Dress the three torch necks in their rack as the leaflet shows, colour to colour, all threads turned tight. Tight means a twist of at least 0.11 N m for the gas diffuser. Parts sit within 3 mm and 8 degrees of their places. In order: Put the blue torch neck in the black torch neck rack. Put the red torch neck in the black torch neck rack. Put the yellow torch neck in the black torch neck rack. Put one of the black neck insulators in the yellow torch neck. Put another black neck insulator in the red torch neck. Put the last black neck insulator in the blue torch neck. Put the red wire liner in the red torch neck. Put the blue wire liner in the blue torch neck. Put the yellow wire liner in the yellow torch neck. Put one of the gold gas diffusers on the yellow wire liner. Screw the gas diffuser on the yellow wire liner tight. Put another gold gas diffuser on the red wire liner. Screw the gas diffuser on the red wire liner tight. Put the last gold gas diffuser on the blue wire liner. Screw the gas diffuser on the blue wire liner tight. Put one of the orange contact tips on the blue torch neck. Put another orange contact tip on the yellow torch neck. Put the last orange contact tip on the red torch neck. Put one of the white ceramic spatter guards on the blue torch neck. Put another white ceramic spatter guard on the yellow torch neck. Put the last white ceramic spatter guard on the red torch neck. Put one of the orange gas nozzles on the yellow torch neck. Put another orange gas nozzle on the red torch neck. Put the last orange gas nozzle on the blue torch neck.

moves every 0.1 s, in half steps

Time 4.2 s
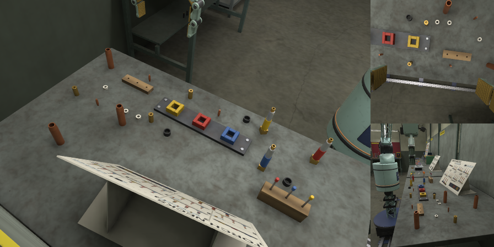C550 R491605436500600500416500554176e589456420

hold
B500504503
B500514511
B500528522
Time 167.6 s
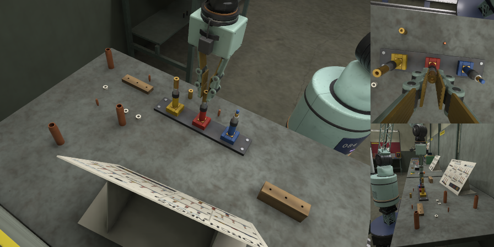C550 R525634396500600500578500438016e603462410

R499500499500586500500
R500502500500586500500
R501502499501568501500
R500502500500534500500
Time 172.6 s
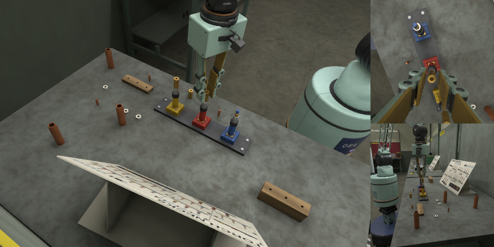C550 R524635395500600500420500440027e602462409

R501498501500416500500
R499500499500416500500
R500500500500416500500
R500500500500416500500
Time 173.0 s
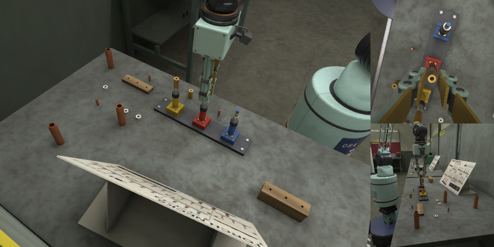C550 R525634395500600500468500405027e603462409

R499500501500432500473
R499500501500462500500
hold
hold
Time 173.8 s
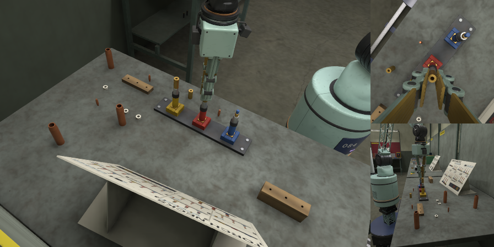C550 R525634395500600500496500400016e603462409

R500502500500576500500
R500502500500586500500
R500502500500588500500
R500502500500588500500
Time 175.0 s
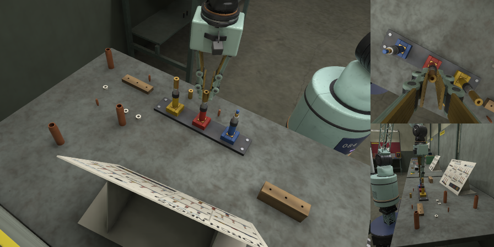C550 R525634395500600500404500528016e603462409

R500502500500588500500
R500502500500588500500
R499502499500586500500
R499502499500586500500
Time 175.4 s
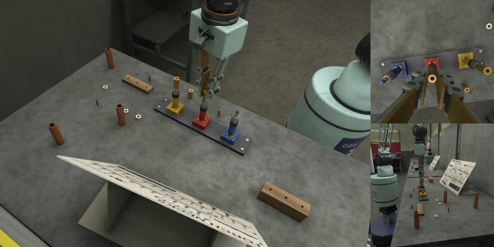C550 R525634395500600500439500579016e603462409

R499502499500586500500
R500502500500586500500
R500502500500586500500
R499502501500586500500
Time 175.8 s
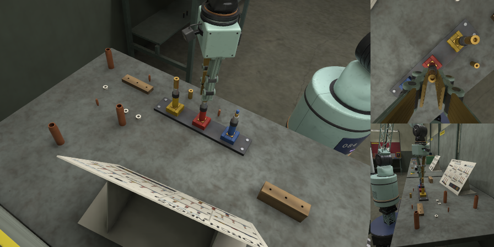C550 R525634395500600500496500600016e602462409

R500502500500586500500
R499504499500586500500
R499504499500586500500
R499504499500586500500
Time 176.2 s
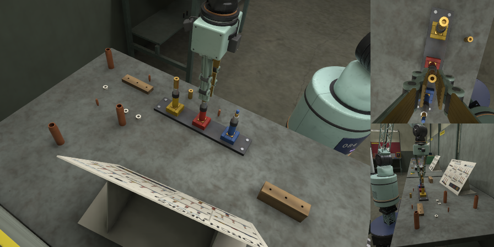C550 R525634395500600500555500583016e602462409

R500504500500586500500
R500504500500588500500
R499504501500588500500
R500504500500586500500
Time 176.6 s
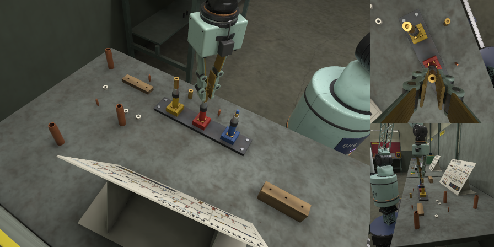C550 R525634395501600500594499535016e602462409

R500504500500586500500
R501504499500586500500
R500502500500586500500
R500502500500586500500
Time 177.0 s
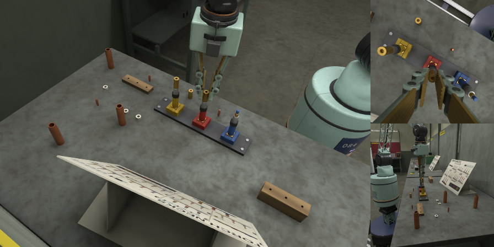C550 R525634395501600500597499474016e602462409

R501502501500586500500
R501502501500586500500
R501502501500586500500
R500502500500588500500
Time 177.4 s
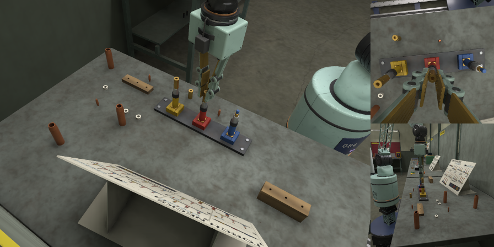C550 R525634395500600499563500423016e602462409

R501502499500572500500
R501502499500538500500
hold
hold
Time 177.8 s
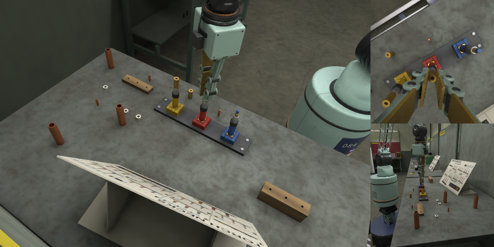C550 R525634395500600500535500406016e603462409

R500502500500498500515
R500502500500498500511
hold
hold
hold
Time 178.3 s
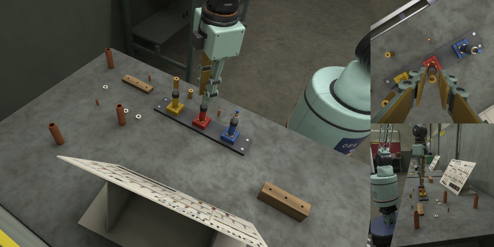C550 R525635395500600500535500406027e602462409

R500498500500500500500
R500500500500496500500
R500500500500470500500
R500500500500436500500
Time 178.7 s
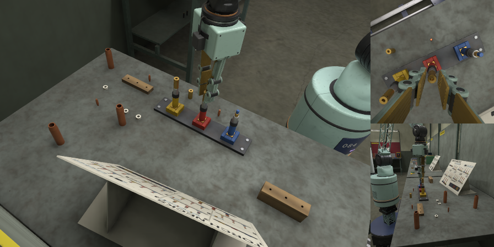C550 R525635395500600500548500412027e602462409

R500498500500418500500
R500500500500414500500
R499500501500414500500
R499500501500414500500
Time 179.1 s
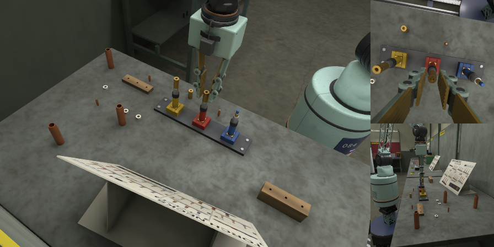C550 R525635395500600500590500456027e603462409

R499500501500414500500
R500500500500414500500
R500500500500414500500
R500500500500414500500
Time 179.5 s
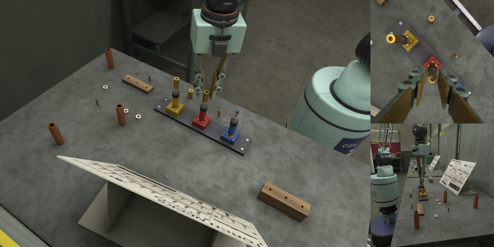C550 R525634395500600500599500517027e602462409

R500500500500414500500
R501500501500414500500
R501500501500414500500
R500500500500416500500
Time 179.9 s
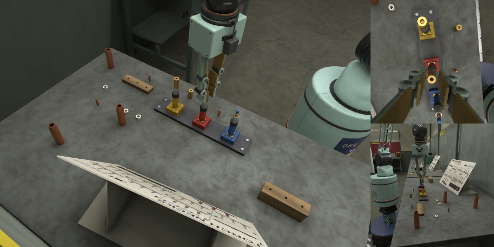C550 R525635396500600500570500571027e602462410

R499500499500416500500
R500500500500414500500
R500500500500414500500
R500500500500414500500
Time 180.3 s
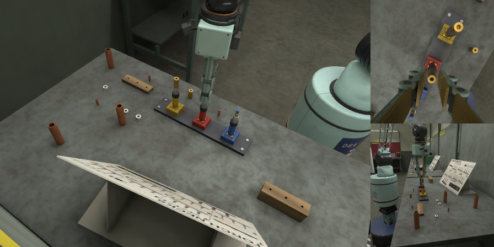C550 R524634395500600500517500599027e602462410

R500500497500414500500
R500502497500414500500
R500500500500414500500
R500500503500414500500
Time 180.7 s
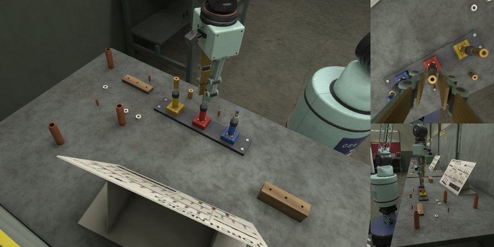C550 R524635395500600500456500590027e602462409

R500500500500414500500
R500502500500416500500
R500500500500414500500
R501500501499414501500
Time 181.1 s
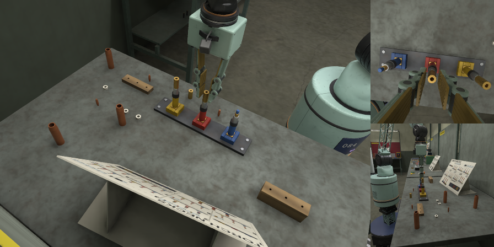C550 R524635395500600500412500547027e602462409

R500500500499414501500
R500500500500416500500
R499500499501414501500
R500500500500414500500
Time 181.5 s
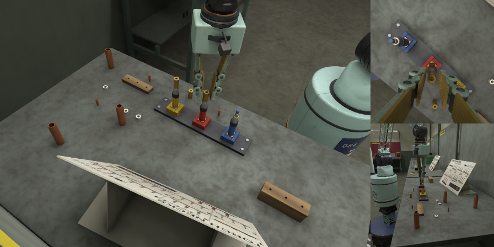C550 R525635395500600500401500488027e602462409

R501498501500414500500
R500498500500414500500
R501498499500414500500
R500500500500416500500
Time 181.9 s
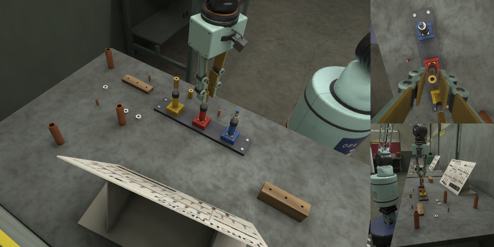C550 R525634395500600500426500432027e603462409

R499502501500414500500
R499502501500414500500
R499500501500414500500
R500500500500422500473
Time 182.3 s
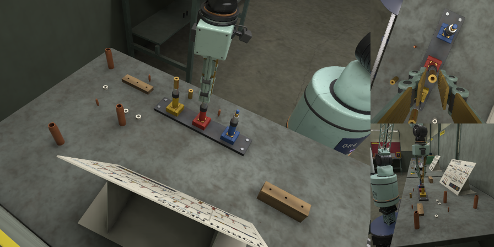C550 R525634395500600500479500402027e602462409

R500500500500452500500
hold
hold
hold
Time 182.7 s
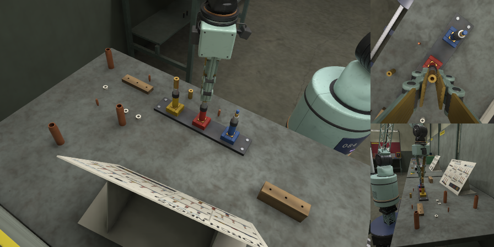C550 R525635395500600500492500400017e602462409

hold
R500500500499508501500
R500500500499538501500
R500500500500568500500
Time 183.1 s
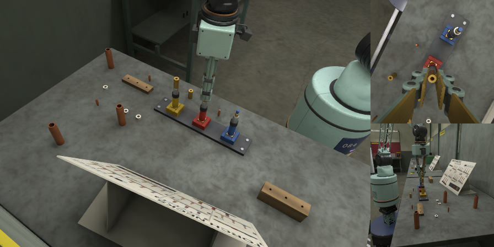C550 R525635395500600500475500403017e602462409

R500500500500584500500
R500500500500586500500
R501500499500584500500
R501500499500584500500
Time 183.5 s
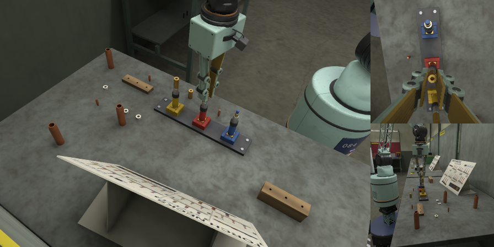C550 R525635395500600500424500435017e602462409

R500500500500586500500
R500500500500586500500
R500500500500586500500
R499500499500584500500
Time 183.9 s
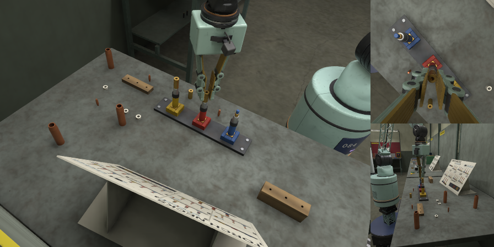C550 R525635395500600500400500491017e602462409

R499500499499584501500
R499502499500586500500
R500502500500586500500
R500502500500586500500
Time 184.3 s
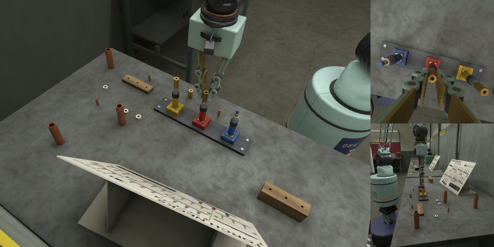C550 R524635395500600500413500550017e602462409

R501502501499586501500
R501502501500586500500
R501502501500584500500
R500500500500584500500
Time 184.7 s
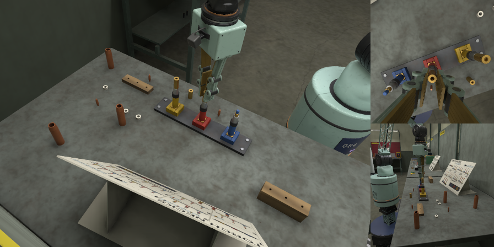C550 R525635395500600500458500591017e602462409

R500500500500586500500
R499500499500586500500
R499502499500586500500
R500502500500584500500
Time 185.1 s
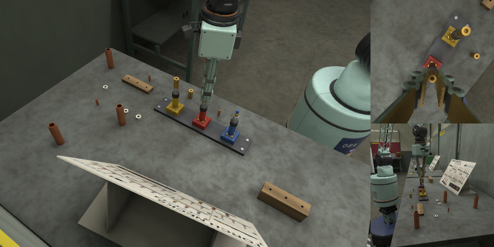C550 R525635395500600500519500598017e602462409

R500502500500584500500
R500502500500586500500
R500502500500586500500
R500502500500586500500
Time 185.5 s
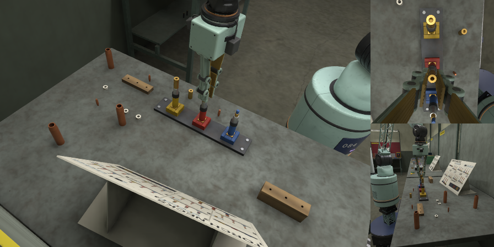C550 R525635395500600500572500570017e602462409

R500502500500586500500
R499500501500586500500
R500500503500584500500
R500500503500584500500
